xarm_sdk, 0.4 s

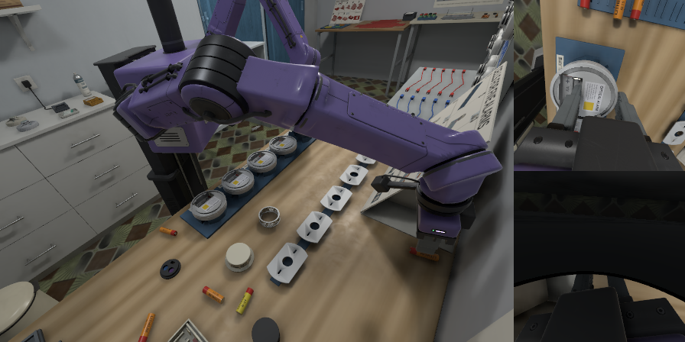R 658 -351 57, 15 9 -98, -26 -96 -12, 25. L 411 112 82, 0 0 -100, 87 -50 0, 53. Base. Camera 435 -666 485, -23 75 -62, 97 19 -13
right.set_servo_cartesian([658.5, -350.5, 57.4, -172.9, -7.1, -15.9])
right.set_gripper_position(224)
left.set_servo_cartesian([410.7, 112.4, 82.1, 179.8, -0.1, 60.2])
left.set_gripper_position(479)
base.move(0.0, 0.0, 0.0)

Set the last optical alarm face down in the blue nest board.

right.set_servo_cartesian([658.5, -350.6, 57.3, -172.9, -7.0, -15.9])
left.set_servo_cartesian([411.0, 112.4, 58.9, 179.7, -0.1, 60.1])
left.set_gripper_position(398)
